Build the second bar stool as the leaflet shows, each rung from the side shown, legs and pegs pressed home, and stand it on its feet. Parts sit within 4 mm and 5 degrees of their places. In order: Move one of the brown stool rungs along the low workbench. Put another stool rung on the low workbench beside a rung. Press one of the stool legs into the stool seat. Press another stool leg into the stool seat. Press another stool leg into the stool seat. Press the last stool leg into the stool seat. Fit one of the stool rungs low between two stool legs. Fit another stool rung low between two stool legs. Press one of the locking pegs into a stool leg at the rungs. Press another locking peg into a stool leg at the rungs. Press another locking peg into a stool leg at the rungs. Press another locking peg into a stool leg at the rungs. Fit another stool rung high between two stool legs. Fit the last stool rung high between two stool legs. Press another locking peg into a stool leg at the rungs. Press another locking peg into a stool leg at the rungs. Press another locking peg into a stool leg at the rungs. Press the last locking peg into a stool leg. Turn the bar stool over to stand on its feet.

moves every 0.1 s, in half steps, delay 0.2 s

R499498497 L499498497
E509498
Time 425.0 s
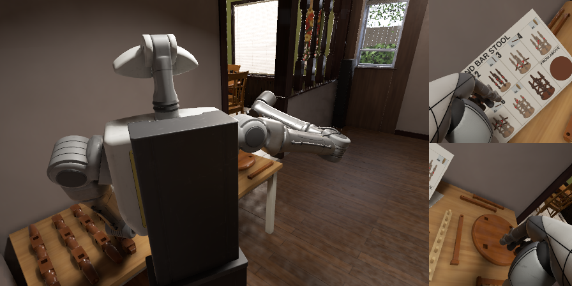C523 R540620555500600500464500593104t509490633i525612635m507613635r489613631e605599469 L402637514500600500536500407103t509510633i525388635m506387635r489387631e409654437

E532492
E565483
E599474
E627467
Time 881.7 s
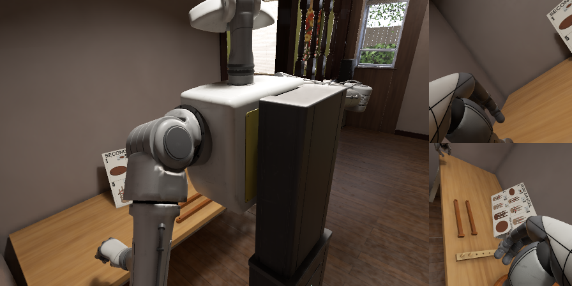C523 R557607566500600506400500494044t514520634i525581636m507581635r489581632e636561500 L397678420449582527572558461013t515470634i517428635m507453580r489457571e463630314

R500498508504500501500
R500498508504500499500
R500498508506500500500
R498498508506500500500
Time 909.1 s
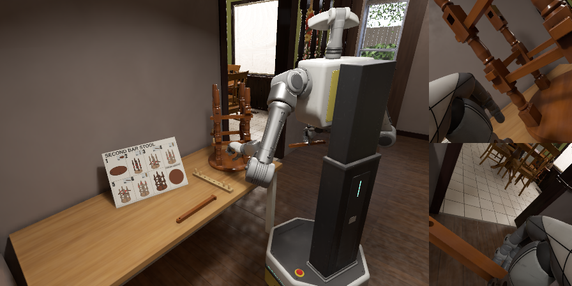C523 R652674650500600500480500598014t516533634i525563635m506564634r489564631e726634571 L518664589469587539554550432013t515470634i517428635m507453580r489457571e538623466

Rt496527490 E594505
Rt496527490 E622507
Rt495527490 E635507
Rt495527490 E633507
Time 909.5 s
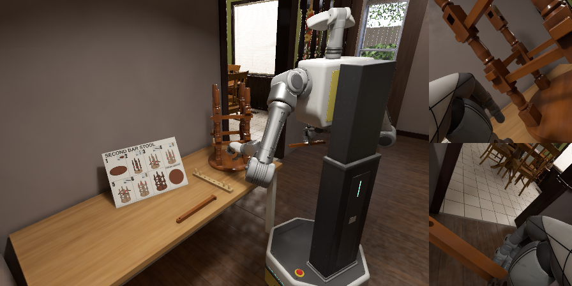C523 R652674650500600500480500598014t516533634i525563635m506564634r489564631e726634571 L518664589469587539554550432013t515470634i517428635m507453580r489457571e538623466

Rt495527490 E615506
Rt495527490m500494497 E583505
Rt495527490
Rt495527490
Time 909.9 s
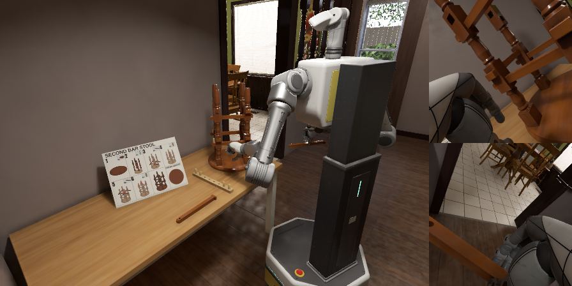C523 R652674650500600500480500598014t516533634i525563635m507564634r489564631e726634571 L518664589469587539554550432013t515470634i517428635m507453580r489457571e538623466

Rt495526490
Rt495526490
Rt495526490
Rt495527490
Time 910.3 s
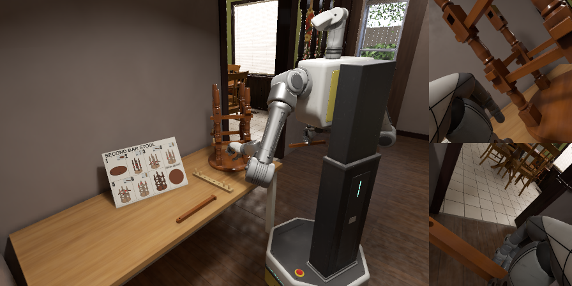C523 R652674650500600500480500598014t516533634i525563635m507564634r489564631e726634571 L518664589469587539554550432014t515471634i517428635m507453580r489457571e538623466

Rt495527490
Rt495527490 Lt500501501i499499501m500500501
Rt495527490 Lt498508502i500490502m499499508r500501504
Rt495526490 Lt496522503i501477503m498487535r500500524
Rt495526490 Lt495531500i504467500m497458551r498474553
Rt495526490 Lt495531497i504473498m498444543r498444555
Rt495527490 Lt497520496i507482496m501452520r500432534
Rt494527490 Lm502471504r502460510
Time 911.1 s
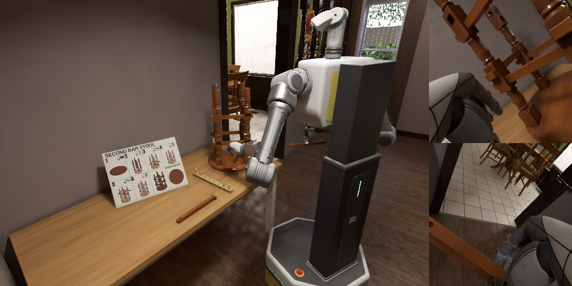C523 R652674650500600500480500598014t516533634i525563635m507564634r489564631e726634571 L518664589469587539554550432064t511495636i519400638m504430625r488448612e538623466

Rt494527490m500494498 Li504496499m502486501r502482498
Rt494526490 Lr500492499
Rt494526490 Lr500493499
Rt494526490 L496500493499500499500t501494501i500502500m500505500r500503500
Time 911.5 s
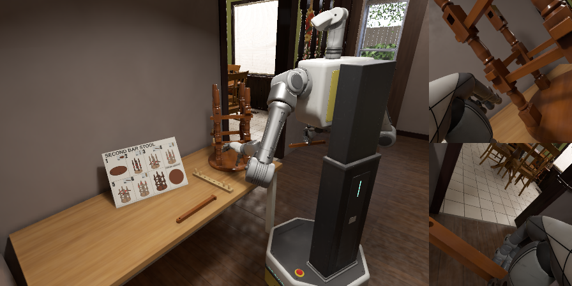C523 R652674650500600500480500598014t516533634i525563635m507564635r489564631e726634571 L518664589469587539554550432103t509510633i524390636m506389636r489393632e538623466

Rt494526490 L488500478497498497500t502490501i500506500m500509499r500510500
Rt494526490 L474502461496498496500t502488501i500509500m500511500r500511500
Rt494526490 L461506446493498493500t502489500i500510500m500510500r500510500
Rt494527490 L452510435489496491500t502489500i500510500m500510500r500510500e467446457
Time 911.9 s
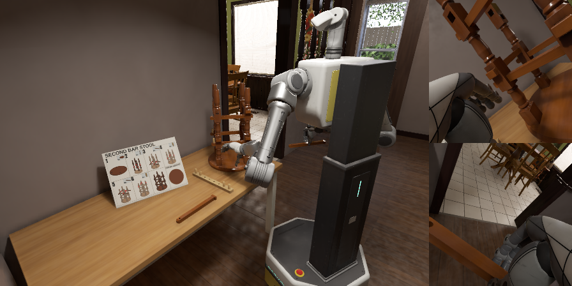C523 R652674650500600500480500598014t516533634i525563635m507564635r489564631e726634571 L516665585470588537556548432089t510500634i525395635m506396635r489397632e537620463

Rt494527490 L449510425488494490500t502489500i500511500m500511500r500510500e465436454
Rt494526490 L447512421488494490500t502489500i500511500m500511500r500511500e466430452
Rt494526490 L446512419488496490500t502489500i500511500m500511500r500511500
Rt494526490 L446512419486496488500t502490500i500511500m500511500r500511500
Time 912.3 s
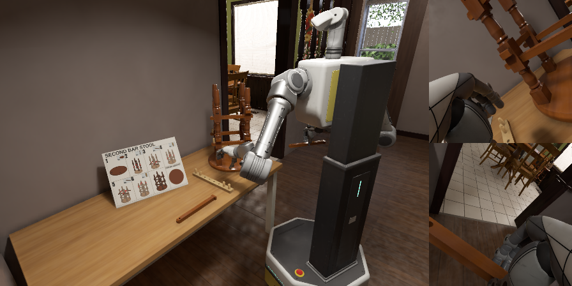C523 R652674650500600500480500598014t516533634i525563635m507564635r489564631e726633571 L505668570476593529561538430062t512487634i525408635m506409635r489409632e530608454

Rt494526490 L444510418486494488500t501492500i500511500m500510500r500505500
Rt494526490 L444510418488494490500t500498500i500505500m500505500r500505500e474428467
Rt494526490 L443510413488494490500t500498500i500505500m500504500r500504500
Rt494526490 L443512413486494488500i500501500m500501500
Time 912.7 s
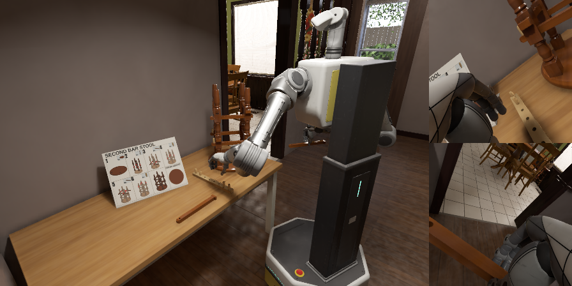C523 R652674650500600500480500598014t516533634i525563635m507564635r489564631e726633571 L494670553483597520566526429040t514477634i525421635m506421635r489419632e525593446

Rt494526490 L446512416486494488500t500492499i500506499m500503499
Rt494526490 L446512419488496490500t500499500i500501500m501500500
Rt494526490 L447512421488496490500t500496500i500503500m500502500e475440494
Rt494526490 L444512420485494490500t500503500i500498500m500499500e470442501
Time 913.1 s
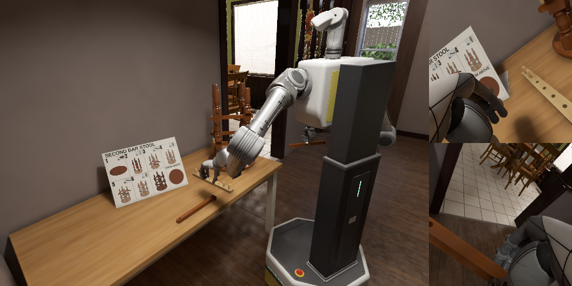C523 R652674650500600500480500598014t516533634i525563635m507564635r489564631e726634571 L482673536491599511570514430032t515473634i525425635m506424635r489423632e521579441

Rt494526490 L441514423485494490500t500502500e470450506
Rt494526490 L452526435489496491500i500498500m500499500e483476508
Rt494526490 L472544458493498496500e497514508
Rt493526490 L489550480e505538509
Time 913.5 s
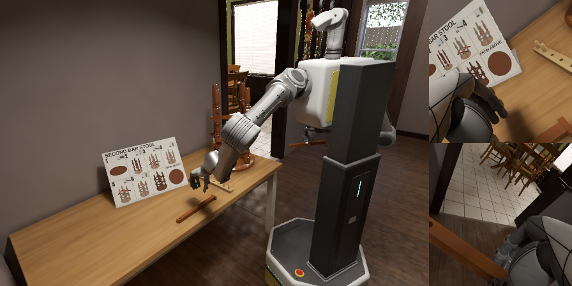C523 R652673650500600500480500598014t516533634i525563635m507564635r489564631e726634571 L472676521498600502573503431036t514475634i525423635m506423635r489423632e516570442

Rt493526490 L497542497e507542507
Rt493526490 L499526501e505528506
Rt493526490 L501510501e503514503
Rt493526490 L503500500500500500500
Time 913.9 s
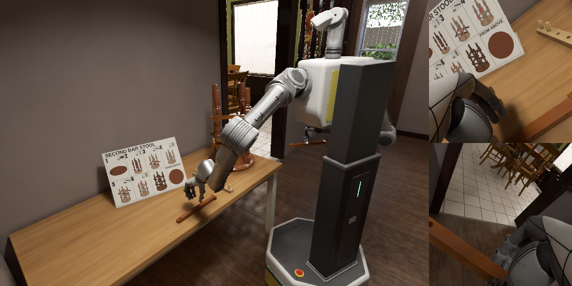C523 R652674650500600500480500598014t516533634i525563635m507564635r489564631e726634571 L469686517499600500573500432036t514476634i525423635m506423635r489423632e517577443

Rt493526490 L503498500
Rt493526490
Rt493526490 L500508500
Rt493526490 L499524501
